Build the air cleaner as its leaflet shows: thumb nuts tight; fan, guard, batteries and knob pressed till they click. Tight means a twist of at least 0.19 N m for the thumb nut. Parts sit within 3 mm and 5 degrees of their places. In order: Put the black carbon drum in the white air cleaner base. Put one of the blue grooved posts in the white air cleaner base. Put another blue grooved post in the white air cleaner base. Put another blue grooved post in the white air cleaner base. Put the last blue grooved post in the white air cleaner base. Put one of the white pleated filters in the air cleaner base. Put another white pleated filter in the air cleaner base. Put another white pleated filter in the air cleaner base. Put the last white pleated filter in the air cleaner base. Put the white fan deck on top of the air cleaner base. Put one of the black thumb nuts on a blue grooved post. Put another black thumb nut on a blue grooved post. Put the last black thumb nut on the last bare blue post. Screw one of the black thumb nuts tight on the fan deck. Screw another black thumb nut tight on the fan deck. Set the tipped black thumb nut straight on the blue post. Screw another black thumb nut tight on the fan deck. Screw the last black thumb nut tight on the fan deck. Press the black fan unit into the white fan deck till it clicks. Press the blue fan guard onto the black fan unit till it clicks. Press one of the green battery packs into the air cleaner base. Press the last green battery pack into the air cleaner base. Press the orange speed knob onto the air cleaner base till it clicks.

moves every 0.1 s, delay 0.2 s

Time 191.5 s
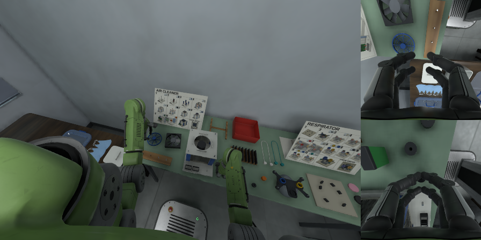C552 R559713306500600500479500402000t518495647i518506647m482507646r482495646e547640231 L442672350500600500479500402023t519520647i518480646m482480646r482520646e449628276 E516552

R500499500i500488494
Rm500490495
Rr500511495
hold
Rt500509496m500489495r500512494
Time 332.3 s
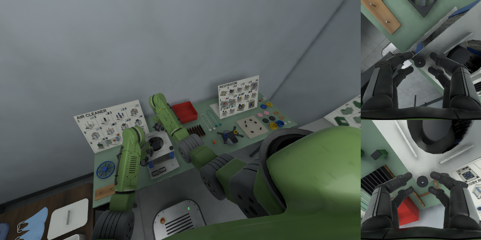C552 R466681370500600500403500478036t518475646i518527646m482525646r482476646e507624304 L446682317500600501498499600034t519525646i518475646m482476646r482525647e445632240 E479552

R501499499500444500500 L502500502500439499500
R500500499500443500500 L504500504501444498500
R497499499501443501500 L505499506503464497500
R495499498501447503500 L505499506504486497500
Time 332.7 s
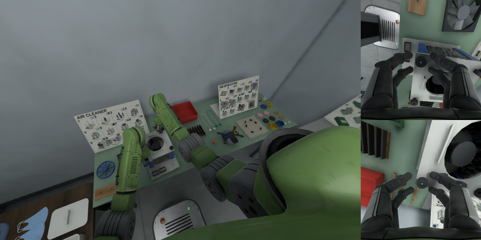C552 R466681370500600500440500420035t518475646i518525647m482525646r482476646e507622305 L446682317501600501430500572034t519525646i518475646m482475646r482525647e445636241 E479552

R493498498501466504500 L504499505503497498500
R491498498501487504500 L502499502502500499500
R493499499500498503500
R496499499500500503500 L501500500
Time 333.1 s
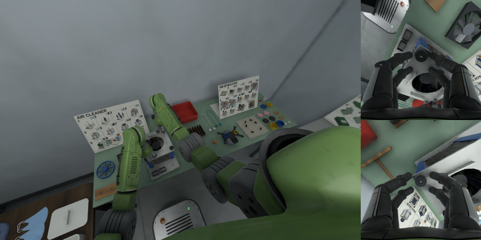C552 R463681370496600500497500400035t518475646i518525647m482525646r482476646e507622304 L448681320503600506416500555034t519525646i518475646m482475646r482525647e445637241 E479552

hold
R500499499
hold
hold
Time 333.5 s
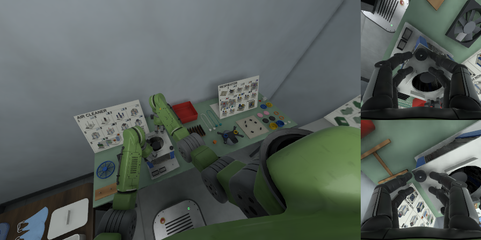C552 R461681370493600500497500400035t518475646i518525647m482525646r482476646e507622304 L448682320504600506417500555034t519525646i518475646m482475646r482525647e445637241 E479552

hold
hold
hold
L499499498
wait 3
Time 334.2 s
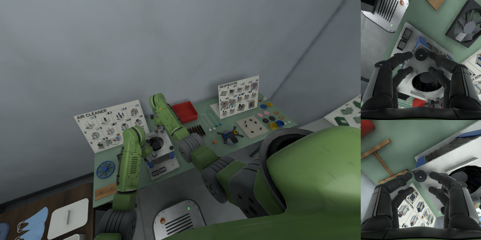C552 R461681370493600500497500400035t518475646i518525647m482525646r482476646e507622304 L448681320504600506417500555034t519525646i518475646m482475646r482525647e445637241 E479552

R500500499t500505500i500495500m500496500r500504500 L500500499t500496500i500504500m500504500r500495500
R499500499 L499500498
Rt500505500i500495500m500496500r500504500 Lt500496500i500504500m500504500r500495500
Rt500505500i500495500m500496500r500504500 Lt500496500i500504500m500504500r500495500
Rt500505500i500495500m500496500r500504500 Lt500496500i500504500m500504500r500495500
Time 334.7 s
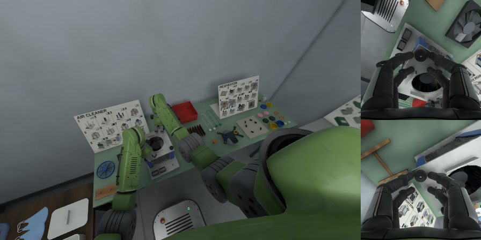C552 R461681370493600500497500400025t518480646i518521647m482521646r482479646e507622304 L448682320504600506417500555026t519521646i518479646m482479646r482521647e445637241 E479552

Rt500502500i500495500m500496500r500504500 Lt500496500i500504500m500504500r500495500
Rt500499500i500500499m500496501r500504501 Lt500496500i500499500m500504500r500495500
Ri500500499m500496500r500504500 Lt500501500i500499500m500504500r500495500
Rm500495500r500505500 Lm500504500r500495500
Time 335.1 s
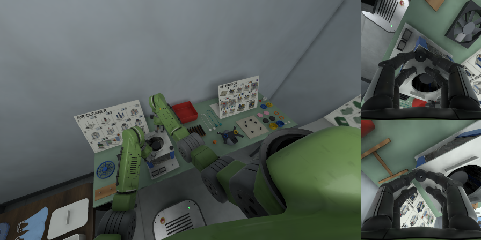C552 R461681370493600500497500400021t518481647i518519647m482517647r482484647e507622304 L448682320504600506417500555021t519518647i518481647m482484646r482515647e445637241 E479552

Rm500494500r500506500 Lm500504500r500494500
Rm500495500 Lm500504500r500494500
Rm500495500r500505500 Lm500504500r500494500
R500499499500502500500m500495500r500506500 L500499499500501500500m500505500
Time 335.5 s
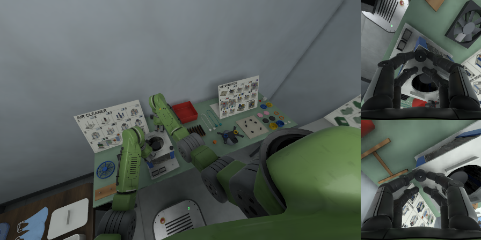C552 R461681370493600500497500400022t518481647i518519646m482511647r482490647e507622304 L448682320504600506417500555023t519519646i518480647m482488646r482508647e445637241 E479552

R501499500500509500500m500495500 L501499498500509500500m500505500
R501499502500517500500t500508497i500490497m500491495r500509495 L502500498500518500500m500505500
R501500502500522500500t500521491i500472488m500474484r500526484 L503500497500523500500t500494498i500510497m500509496r500489495
R501499502500524500500t500531483i500459475m500462470r500538470 L503499497500523500500t500481492i500528488m500525485r500472483
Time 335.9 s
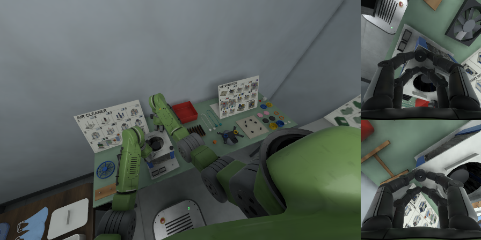C552 R461681371493600501481500402019t518483646i518518646m482506646r482495646e507622304 L448682320505600505427500568023t519519646i518480647m482493647r482506647e445637241 E479552

R501499502500524500500t500532482i500457472m500460468r500540468 L503499497500523500500t500471485i500541476m500538471r500459469
R501499502500522500500 L502499497500522500500t499470483i500543472m500541467r500457464
R501499501500514500500t501531482m500461469 L501499497500514500500t499470483
Lr500458465
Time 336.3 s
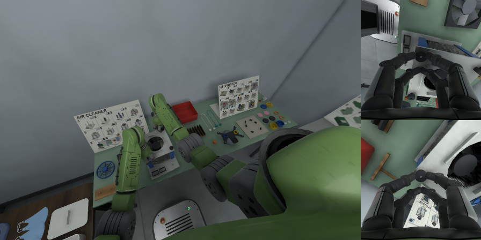C552 R461682372494600503454500411017t517484646i518517646m482505645r482496645e507623304 L449682319506600504449500586016t519516645i518483646m482494646r482503646e445636241 E479552

L501499499500501500500
hold
R500498499501502500500 L501498499500501500500
R501498500501509500500 L501498498500508500500
R501499501500516500500 L501499497500516500500
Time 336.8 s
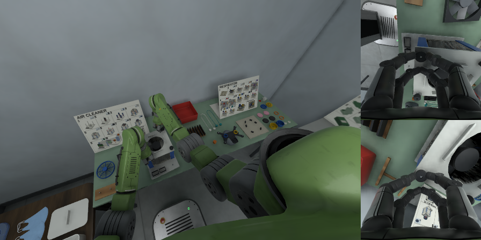C552 R462682372494600503450500414017t517484646i518517646m482505645r482496645e507623304 L449682318506600503453500588016t519516645i518483646m482494646r482503646e445635241 E479552

R502499501500520500500 L501499496501521500500
R502499501500520500500 L501499496501520500500
R501499500500514500500 L501499497500513500500
hold
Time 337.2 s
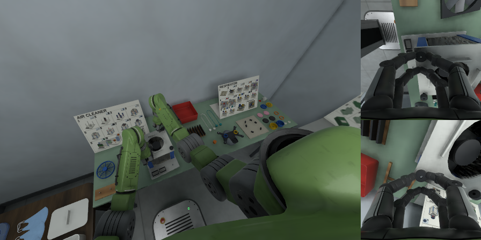C552 R462682372495600505432500426017t517484646i518517646m482505645r482496645e507623304 L449682318507600503474499597016t519516645i518483646m482494646r482503646e445634240 E479552

hold
hold
R500498501501508500500 L501499497500508500500
R501498501501517500500 L501499496500517500500
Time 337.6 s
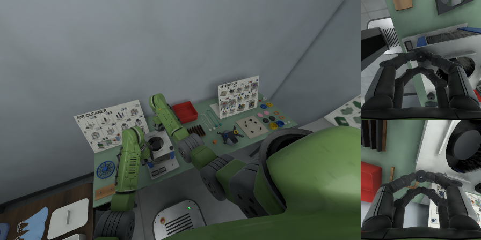C552 R462682373495600505426500432017t517484646i518517646m482505645r482496645e507623304 L449682317507600502481500598016t519516645i518483646m482494646r482503646e445634240 E479552

R502498502501521500500 L501499496500521500500
R501498504501520501500t500529484i499458473 L500499496500520500500
R500498504501513500500i499458473 L500499497500513500500
Ri499459473
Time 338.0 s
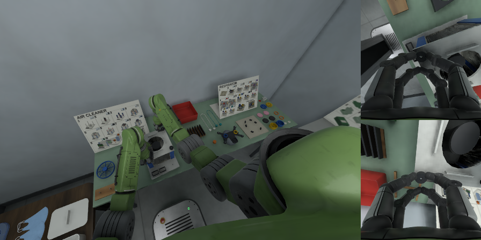C552 R463682373497600506412500453014t518486645i518516645m482505645r482496645e507624304 L449682317508600500507499600016t519516645i518484646m482494646r482503646e445633241 E479552

R499498504501501500500i499459473
hold
L500499498500502501500
L500499497500509501500
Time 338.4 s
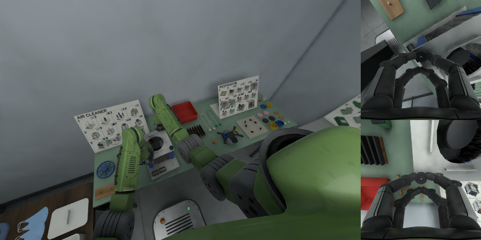C552 R464682373497600506410500457014t518486645i518515645m482505645r482496645e507624305 L449682317508600500511499599016t519516645i518484646m482494646r482503646e445633241 E479552

Ri499459473 L500499496500516500500
L500499496500520500500
L499499496500520500500
Ri499459473 L499499497499513500500
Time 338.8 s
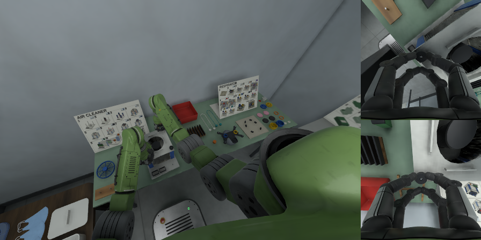C552 R464682373497600505410500457014t518486645i518515645m482505645r482496645e507624305 L449682316507600499533499594016t519516645i518484646m482494646r482503646e445632241 E479552

Ri499459473 L500499498
Ri499459473
Ri499459473
Ri499459473 L501499498500502500500
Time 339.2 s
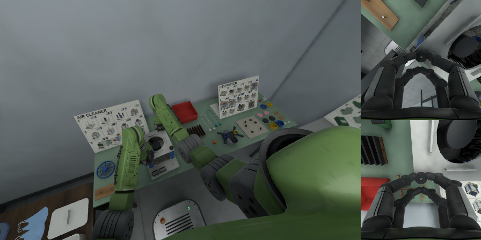C552 R464682373497600505410500457014t518486645i518515645m482505645r482496645e507624305 L449682315507600497540500592016t519516645i518484646m482494646r482503646e445631241 E479552

Ri499459473 L500499497500509500500
Ri499459473 L500499496500516500500
Ri499459473 L500499496500520501500
Ri499459473 L500499495500519501500i500539475
Ri499459473 L501499495500513500500
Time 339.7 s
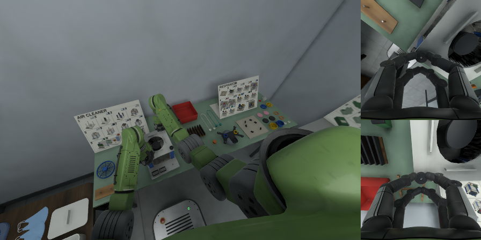C552 R464682373497600505410500457014t518486645i518515645m482505645r482496645e507624305 L449682315506600497553499585013t519516645i518486645m482494646r482503646e445630241 E479552

Ri499459473
Ri499459473
Ri499459473
Rt500522489i499467481m500469479r500532478 Lt499476488i501529483m500533478r500466476
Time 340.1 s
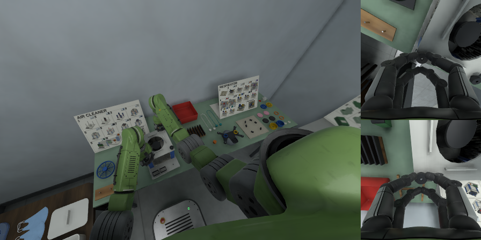C552 R464682373497600505410500457014t518486645i518515645m482505645r482496645e507624304 L448682314505600496565499576013t520516645i518487645m482494646r482503646e445629240 E479552

Rt500508497i500488495m500488494r500512494 Lt500492497i500511496m500512494r500487494
Rt500499500i500500501m500500501r500499500 Lt500501500i500500501m500499500r500501500
Rt500499500i500501500m500501500 Lt499501500i500499500
Rt500499500i500501500m500501500r500499500 L502500498t499500499i500499499m500499499r500501499
Rt500499499i500500499m500502499r500499499 Lt499500499i500498499m500499499r500501499
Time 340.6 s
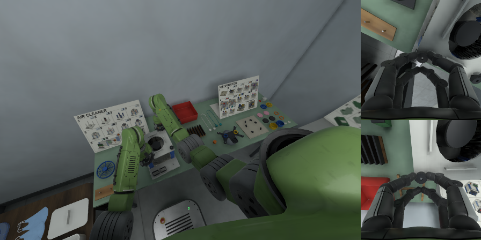C552 R464682373497600506410500457019t518483646i518519646m482507646r482493646e507624305 L448681314505600496565499576018t521519646i518486646m482492646r482505647e445629240 E479552

Rt500495500i500503500m500507500r500494500 Lt499504500i500494500m500494500r500506500
Rt500488501i500508500m500516501r500484501 Lt499511500i500488501m500484501r500516500
Rt500490501i500510500m500515501r500484501 Lt499512500r500518500
Rt500496500i500506500m500511500 Lt499505500i500495501
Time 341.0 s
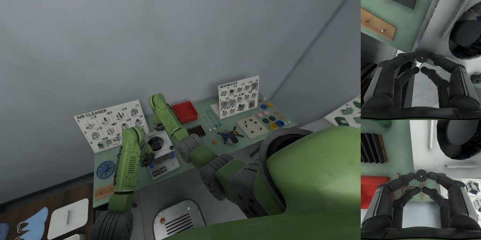C552 R463682374497600507410500457035t518475646i518525646m482517646r482483646e507624304 L449682313506600496565499576034t519527646i518477646m482482646r482515646e445629239 E479552

Rt500502500i500500501m500505500r500494500 Lt499498501
Ri500496500 Lt500495501m500498500
R500499499 Lt500496500
Ri500498500m500501500
